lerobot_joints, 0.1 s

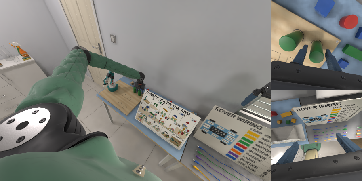R joints 74 61 -62 122 90 -106 60, 644 -302 1157, 0 0 -100, 0 -100 0, 110. L joints 87 54 -119 94 85 -58 51, 760 406 781, 0 0 -100, 16 -99 0, 52. Torso joints 749. Base. Head 33 44. Camera 132 45 1511, 60 39 -70, 55 -84 0
{"right_j1.pos": 73.7, "right_j2.pos": 60.5, "right_j3.pos": -61.7, "right_j4.pos": 122.1, "right_j5.pos": 90.2, "right_j6.pos": -105.9, "right_j7.pos": 59.6, "right_grip.pos": 100, "left_j1.pos": 86.7, "left_j2.pos": 54.0, "left_j3.pos": -119.3, "left_j4.pos": 94.1, "left_j5.pos": 84.7, "left_j6.pos": -58.2, "left_j7.pos": 51.5, "left_grip.pos": 47, "t1.pos": 748.8, "forward.pos": 0.0, "left.pos": 0.0, "turn_left.pos": 0.0, "pan.pos": 33.1, "tilt.pos": 43.9}

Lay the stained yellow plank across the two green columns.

{"right_j1.pos": 73.5, "right_j2.pos": 60.6, "right_j3.pos": -61.8, "right_j4.pos": 122.2, "right_j5.pos": 90.0, "right_j6.pos": -105.8, "right_j7.pos": 59.6, "right_grip.pos": 100, "left_j1.pos": 87.6, "left_j2.pos": 54.7, "left_j3.pos": -118.9, "left_j4.pos": 95.2, "left_j5.pos": 84.9, "left_j6.pos": -59.2, "left_j7.pos": 51.7, "left_grip.pos": 47, "t1.pos": 750.9, "forward.pos": 0.0, "left.pos": 0.0, "turn_left.pos": 0.0, "pan.pos": 33.1, "tilt.pos": 44.0}
